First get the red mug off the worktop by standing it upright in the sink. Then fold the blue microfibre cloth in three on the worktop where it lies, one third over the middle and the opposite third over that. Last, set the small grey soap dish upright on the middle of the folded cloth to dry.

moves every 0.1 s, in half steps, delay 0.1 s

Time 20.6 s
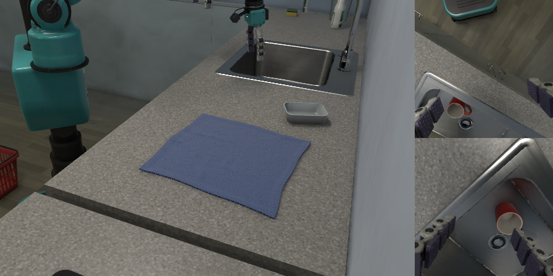C531 R545600572512599505479498598079e447490539 L496568623500600500460500592116e394476609

R449498372499528505500
R449498372500528507494
R449498372500528507500
R449498372498528508493
R447498373497530507500
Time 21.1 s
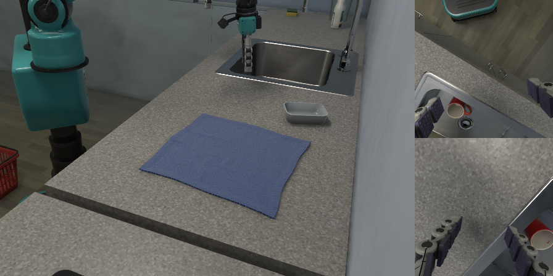C531 R535600544509600503500497600063e441483528 L496568623500600500460500592116e394476609

R447498373497530507494
R447496373499528505500
R447496373500528507493
R450496374500528507500
R450498374499528505494
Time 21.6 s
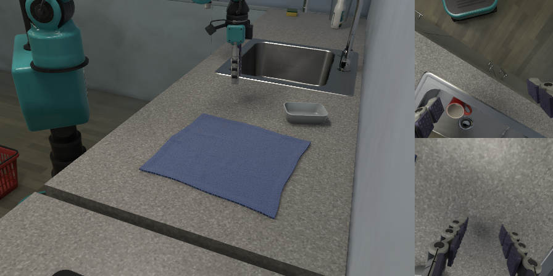C531 R524600516505600501522498598045e436479518 L496568623500600500460500592116e394476609

R450498374499528505500
R449498381499526505495
R454496392499524505500
R465496418498518504500
R479496454498512504500
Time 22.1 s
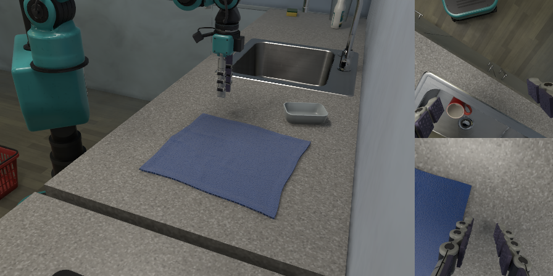C531 R514600490501600501541499591034e432478510 L496568623500600500460500592116e394476609

hold
hold
hold
hold
R502520499500498500500
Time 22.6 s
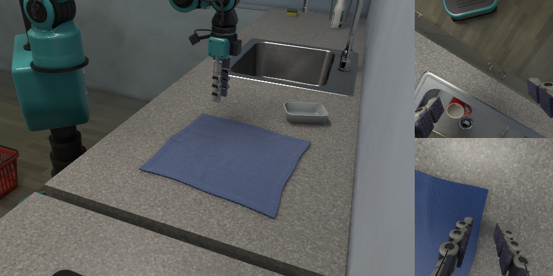C531 R513600486500600500544500590034e433478509 L496568623500600500460500592116e394476609

R505546497
R509564495500496500500
R510568497
R503558498
R500544500499500498497
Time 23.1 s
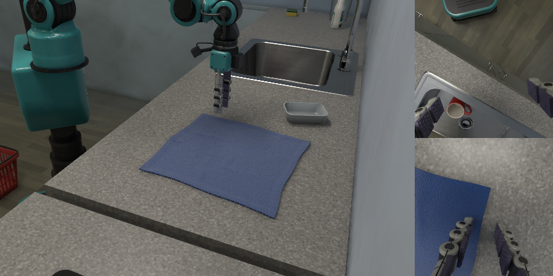C531 R515612485499600500542500591034e441484506 L496568623500600500460500592116e394476609

R497524499
R495510499500500500486
R495506496
R495504491502500499490
R494504490502500499500
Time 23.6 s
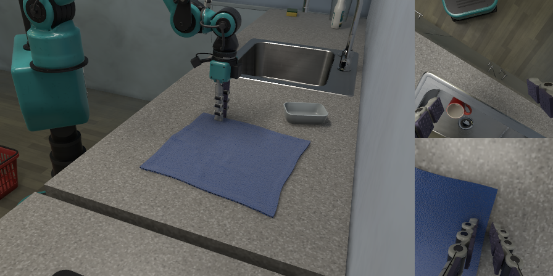C531 R514616485500600499542501591016e443486505 L496568623500600500460500592116e394476609

R493504488502500499495
R492506486500500500495
R493506488
R492504491
hold
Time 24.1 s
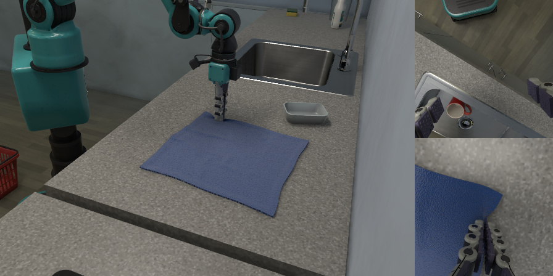C531 R513616483500600500542500591002e443486504 L496568623500600500460500592116e394476609

hold
hold
hold
R492476491
R484446481
R473414467
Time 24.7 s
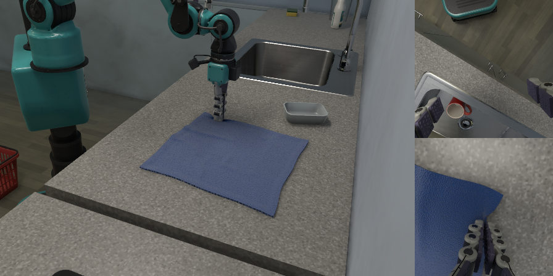C531 R513614481500600500542500591002e440484504 L496568623500600500460500592116e394476609

R462396455
R451398438
R443414425500502500500
R439454411
R437492403
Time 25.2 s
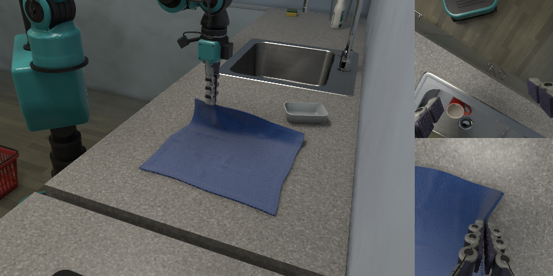C531 R504596469500600500543500591002e425475503 L496568623500600500460500592116e394476609

R445528405
R457550414
R473560428
R483562438
R489560446
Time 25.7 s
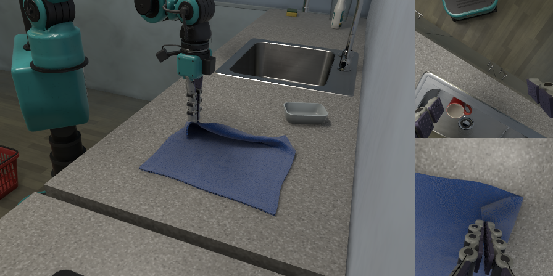C531 R495604450500600500543500590002e429480494 L496568623500600500460500592116e394476609

R491554454
R493534469
R496514486
hold
hold
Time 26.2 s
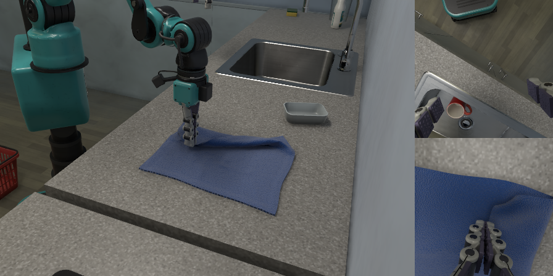C531 R494613442500600500543500590000e433485488 L496568623500600500460500592116e394476609

hold
hold
R494482506500500500510
R491468512500500500521
R487472524
